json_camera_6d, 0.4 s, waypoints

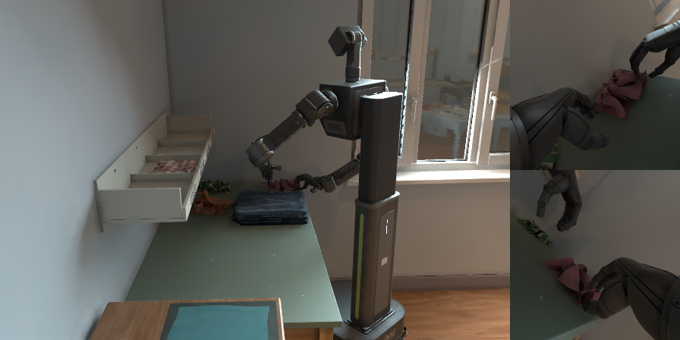R 232 85 2419, -47 53 71, -50 -82 28, 23, tips 13 21 104, 18 57 105, 3 56 105, -10 57 102, -23 59 92. L 77 57 2348, 5 87 50, -15 50 -85, 36, tips 12 -15 105, 18 -64 105, 3 -64 105, -11 -64 102, -23 -65 92. Base. Camera 867, -2 -95 -31
{"right": {"position": [0.232, 0.085, 2.419], "rotation": [-0.731, 0.225, -0.644, -0.499, -0.820, 0.279], "gripper": 0.023, "thumb": [0.013, 0.021, 0.104], "index": [0.018, 0.057, 0.105], "middle": [0.003, 0.056, 0.105], "ring": [-0.010, 0.057, 0.102], "little": [-0.023, 0.059, 0.092]}, "left": {"position": [0.077, 0.057, 2.348], "rotation": [0.988, 0.029, -0.154, -0.148, 0.499, -0.854], "gripper": 0.036, "thumb": [0.012, -0.015, 0.105], "index": [0.018, -0.064, 0.105], "middle": [0.003, -0.064, 0.105], "ring": [-0.011, -0.064, 0.102], "little": [-0.023, -0.065, 0.092]}, "base": [0.000, 0.000, 0.000]}

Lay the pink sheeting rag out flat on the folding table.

{"right": {"position": [0.232, 0.085, 2.419], "rotation": [-0.731, 0.225, -0.644, -0.499, -0.820, 0.279], "gripper": 0.010, "thumb": [0.013, 0.026, 0.104], "index": [0.018, 0.049, 0.105], "middle": [0.003, 0.048, 0.105], "ring": [-0.010, 0.049, 0.102], "little": [-0.023, 0.051, 0.092]}, "left": {"position": [0.077, 0.057, 2.348], "rotation": [0.988, 0.029, -0.154, -0.148, 0.498, -0.854], "gripper": 0.036, "thumb": [0.012, -0.015, 0.105], "index": [0.018, -0.064, 0.105], "middle": [0.003, -0.064, 0.105], "ring": [-0.011, -0.064, 0.102], "little": [-0.024, -0.065, 0.092]}, "base": [0.000, 0.000, 0.000]}
